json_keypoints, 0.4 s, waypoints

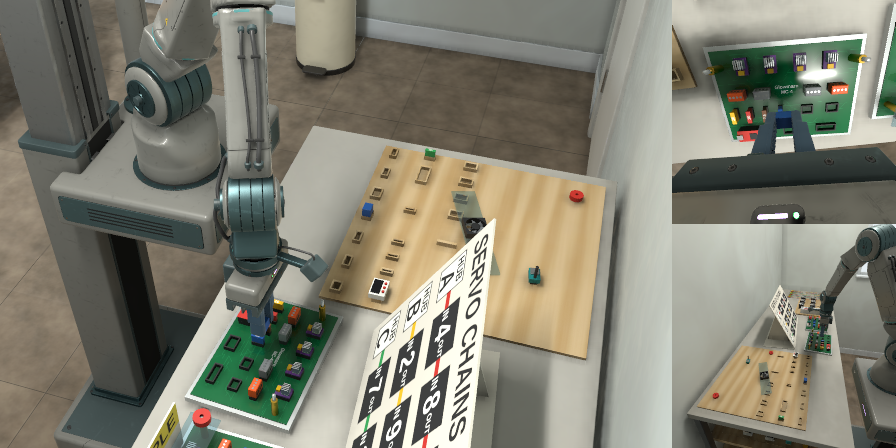R 330 -314 929, 0 0 -100, -5 -100 0, 18. Base. Camera 653 -1046 1835, -21 71 -67, 96 28 0
{"arm": {"points": [329.9, -314.2, 1048.8, 330.5, -295.3, 928.8, 328.5, -333.1, 928.8]}, "base": [0.0, 0.0, 0.000]}

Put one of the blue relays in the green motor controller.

{"arm": {"points": [314.6, -349.3, 1022.4, 315.1, -339.3, 902.4, 313.8, -359.3, 902.4]}}
